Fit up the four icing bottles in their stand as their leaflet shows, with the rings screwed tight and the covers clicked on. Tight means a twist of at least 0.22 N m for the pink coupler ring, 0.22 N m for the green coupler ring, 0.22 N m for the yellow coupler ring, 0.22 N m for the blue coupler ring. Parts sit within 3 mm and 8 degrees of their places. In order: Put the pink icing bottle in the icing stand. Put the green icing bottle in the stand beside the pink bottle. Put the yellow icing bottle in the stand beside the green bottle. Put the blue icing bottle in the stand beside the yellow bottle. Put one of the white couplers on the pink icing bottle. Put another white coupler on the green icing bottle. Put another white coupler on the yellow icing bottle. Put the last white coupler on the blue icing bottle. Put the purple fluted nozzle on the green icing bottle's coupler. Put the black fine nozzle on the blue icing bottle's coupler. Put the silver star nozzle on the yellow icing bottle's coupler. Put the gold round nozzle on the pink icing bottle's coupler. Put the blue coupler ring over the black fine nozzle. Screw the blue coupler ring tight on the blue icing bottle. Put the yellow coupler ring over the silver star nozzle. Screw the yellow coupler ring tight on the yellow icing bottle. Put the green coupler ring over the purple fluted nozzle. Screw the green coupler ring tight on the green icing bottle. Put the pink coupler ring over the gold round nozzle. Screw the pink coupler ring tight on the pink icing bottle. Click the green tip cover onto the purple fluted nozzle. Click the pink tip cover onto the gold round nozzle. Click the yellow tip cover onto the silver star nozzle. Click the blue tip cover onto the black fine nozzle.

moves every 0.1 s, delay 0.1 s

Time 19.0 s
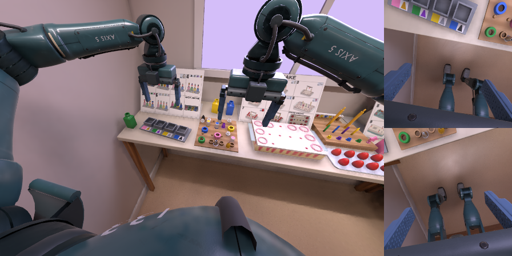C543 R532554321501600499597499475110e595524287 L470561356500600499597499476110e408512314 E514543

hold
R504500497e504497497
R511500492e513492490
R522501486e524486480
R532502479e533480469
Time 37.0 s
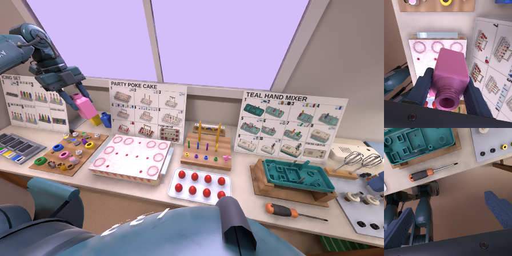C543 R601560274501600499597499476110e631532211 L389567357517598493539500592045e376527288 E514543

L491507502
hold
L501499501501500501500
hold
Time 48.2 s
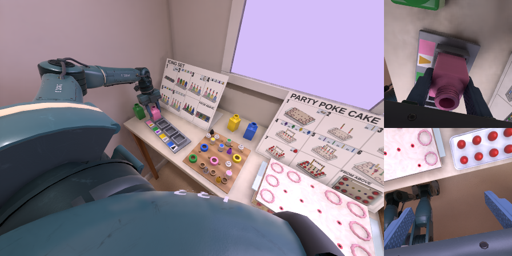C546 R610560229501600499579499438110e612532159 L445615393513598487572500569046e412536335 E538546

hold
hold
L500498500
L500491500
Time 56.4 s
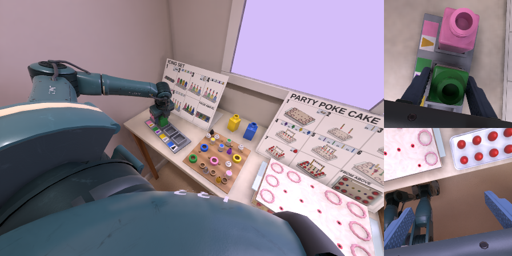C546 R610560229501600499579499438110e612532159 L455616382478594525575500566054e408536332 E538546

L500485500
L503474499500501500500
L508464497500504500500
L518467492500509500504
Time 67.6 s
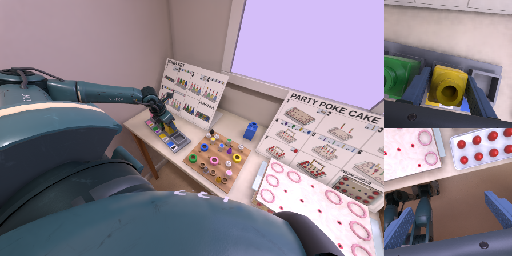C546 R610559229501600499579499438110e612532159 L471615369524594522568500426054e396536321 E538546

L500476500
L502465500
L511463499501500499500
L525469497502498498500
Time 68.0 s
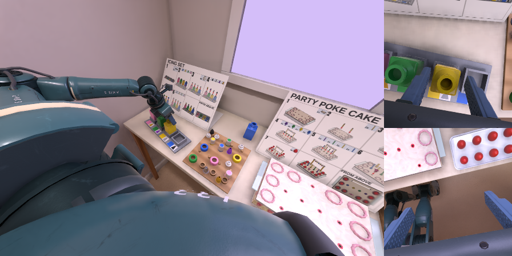C546 R610559229501600499579499438110e612532159 L473601369525594523568500426054e395536319 E538546

L538480496502497497500
L546492495503497497500
L549500494504497496500
L549502493504496496500
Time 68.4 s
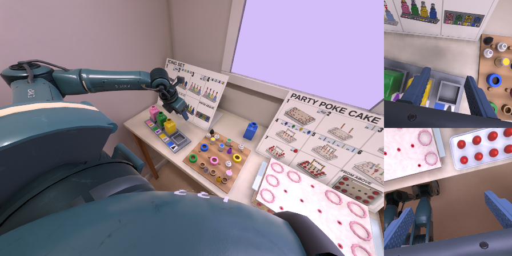C546 R610559229501600499579499438110e612532159 L492596367528592528571500430054e405535329 E538546

L549502493504496496504e537497529
L550502494503497496500e542496525
L550502494503497496497
L551502493504496496500
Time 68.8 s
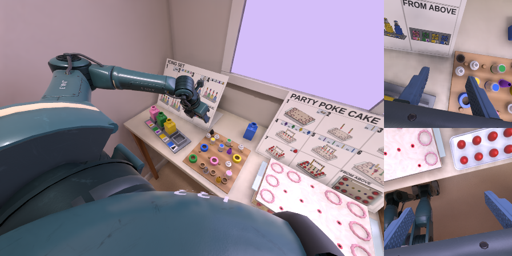C546 R610559229501600499579499438110e612532159 L514597364531588535575500434055e423534341 E538546

L551501493504496496500
L549500494504496496500
L549500494504497496500
L549502495504497497500
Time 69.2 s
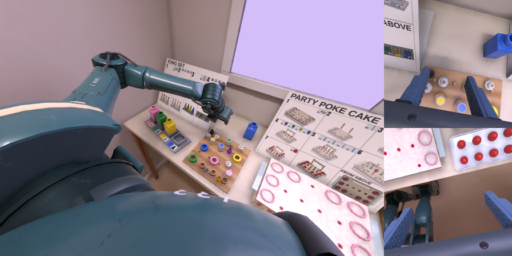C546 R610559229501600499579499438110e612532159 L536597362534584542579499438055e444536347 E538546

L550502496504496497505e552504503
L550501496505496497500e553502499
L548502495505497497497
L545504495504497497500
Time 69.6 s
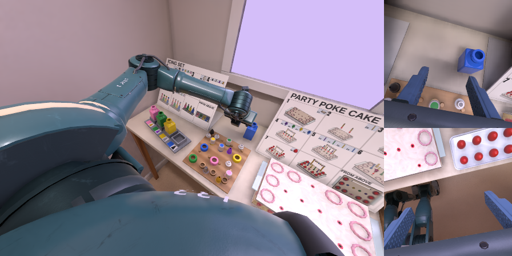C546 R610559229501600499579499438110e612532160 L558598360534580550582500443058e467537347 E538546

L535508496503498497500
L521510498502499498500
L510509499
L503505500
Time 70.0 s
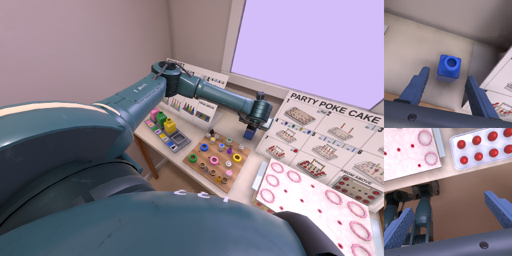C546 R610559229501600499579499438110e612532159 L569602358535577553584499445057e479541345 E538546

hold
hold
hold
L503507504500499500500
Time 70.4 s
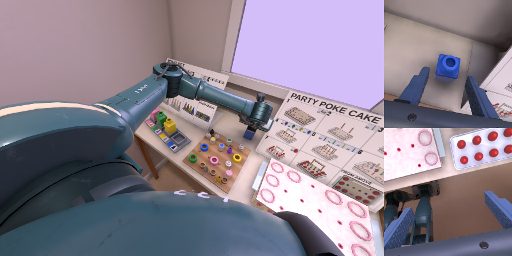C546 R610559229501600499579499438110e612532159 L569602359536577553583499445057e478541345 E538546

L507516509
L511525514
L512528517
L510525515
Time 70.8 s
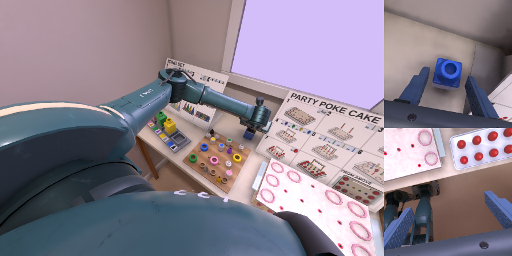C546 R610559229501600499579499438110e612532159 L573612364535577553584499446057e483546342 E538546

L507517511
L504509505
hold
hold
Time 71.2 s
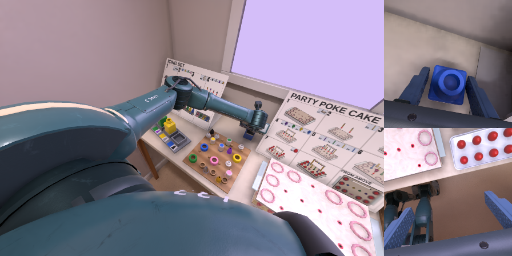C546 R610559229501600499579499438110e612532159 L576617367535577553584499446057e485549341 E538546

L500500500500500500480
hold
hold
hold
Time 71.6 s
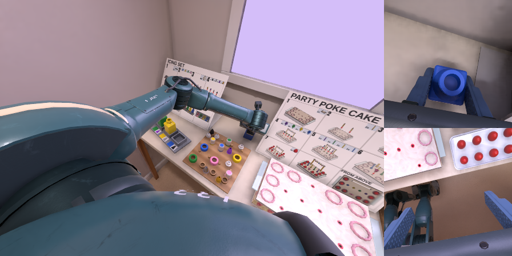C546 R610559229501600499579499438110e612532159 L575617367535577553584499446045e485549341 E538546

L500498500
L500491500
L500480500500500500490
L500467500
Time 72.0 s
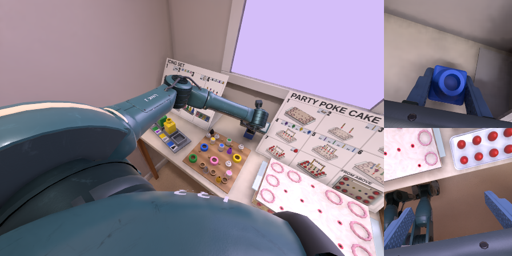C546 R610559229501600499579499438110e612532159 L575613367535577553584499446045e485547341 E538546

L500457500
L498453499
L493454499
L478463499500501500500
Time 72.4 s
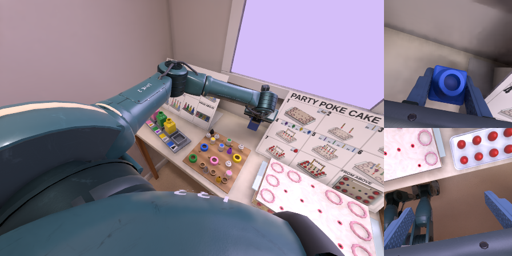C546 R610559229501600499579499438110e612532159 L574593367535577553584499446045e481537344 E538546

L463475497500503500500
L454488496500504500500
L451496495500504500500
L450500494500504500500
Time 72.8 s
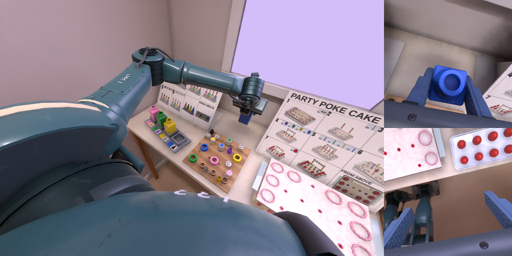C546 R610559229501600499579499438110e612532159 L555586365538577551581499441045e461532348 E538546

L450501493500504501500
L449502494500504501500
L448502495500504500500
L447502496500504500500
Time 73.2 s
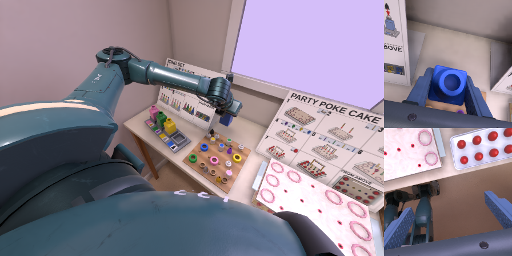C546 R610559229501600499579499438110e612532159 L533587362541577549577499436045e436533346 E538546

L447502496500504500500
L448502495500504500500
L449501495500504500500
L449500495500504501500
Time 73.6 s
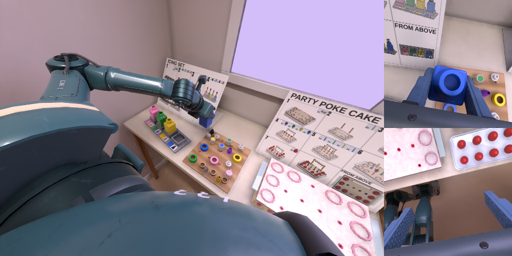C546 R610559229501600499579499438110e612532159 L510587360544577546573499431045e411534334 E538546

L448500495500504501500
L450504494500504500500
L454511494499503500500
L468524496499502500500
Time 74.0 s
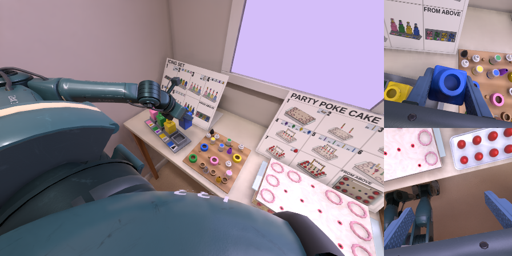C546 R610559229501600499579499438110e612532159 L488589357547577543569499427045e390536313 E538546

L484534498
L494533499
L499525499
L500518500
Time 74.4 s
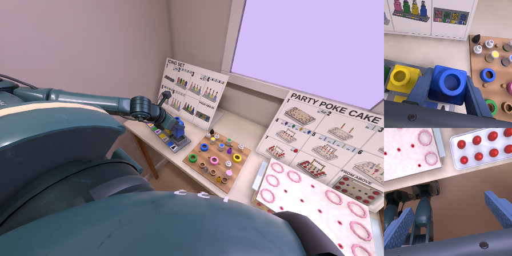C546 R610559229501600499579499438110e612532159 L484603357547577543568499427045e390535311 E538546

L500513500
L500507500
hold
hold
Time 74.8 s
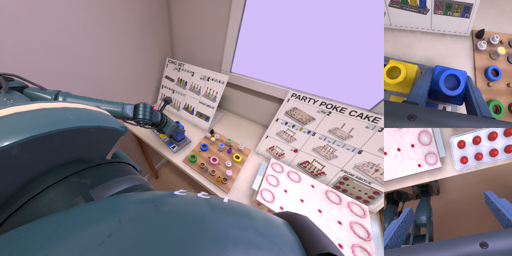C546 R610559229501600499579499438110e612532159 L484606357547577543568499427045e391536313 E538546

hold
L501501500
L501503500
L500504500
L499503499
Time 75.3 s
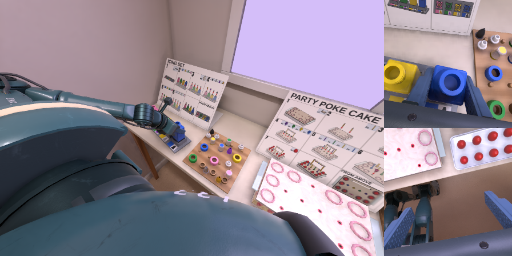C546 R610559229501600499579499438110e612532159 L484608357547577543568499427045e391536314 E538546

L499504499
L500505500
L500505500
L500504500
